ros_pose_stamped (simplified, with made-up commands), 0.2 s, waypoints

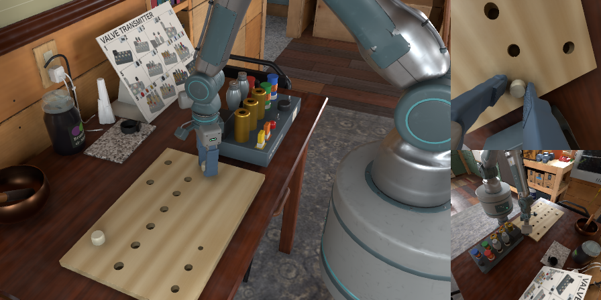R 521 49 31, 7 -4 -100, 84 -53 8, 35. Camera -32 693 696, 48 -64 -59, -80 -60 0
pose: {position: {x: 0.5211, y: 0.0491, z: 0.0309}, orientation: {x: 0.875, y: 0.483, z: 0.020, w: 0.034}}
gripper: {position: 0.0354}

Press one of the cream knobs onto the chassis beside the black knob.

pose: {position: {x: 0.5218, y: 0.0494, z: 0.0314}, orientation: {x: 0.875, y: 0.483, z: 0.019, w: 0.033}}
gripper: {position: 0.0004}
